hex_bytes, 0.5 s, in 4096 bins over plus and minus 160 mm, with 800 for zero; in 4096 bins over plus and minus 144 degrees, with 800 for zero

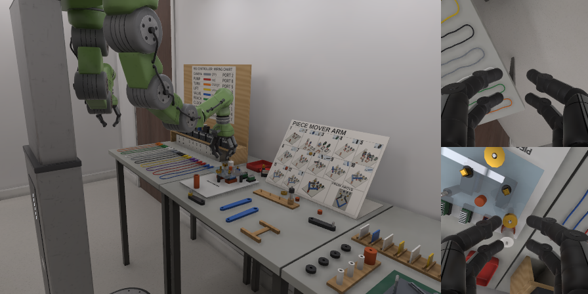R 21 376 1302, 4 100 8, -90 0 44, 30, tips 19 -23 147, 18 23 147, -18 23 147, -18 -23 147. L -561 285 1521, 0 100 0, -98 0 -21, 30, tips 18 23 147, 18 -23 147, -18 -23 146, -18 23 147. Base. Camera 480, 0 25 97, 100 -2 0

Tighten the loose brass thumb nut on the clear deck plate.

81283E87F7977D24DCC25800800800800800800800800800800800800800800800800800800C40800800800800800800800800800800800800800800800
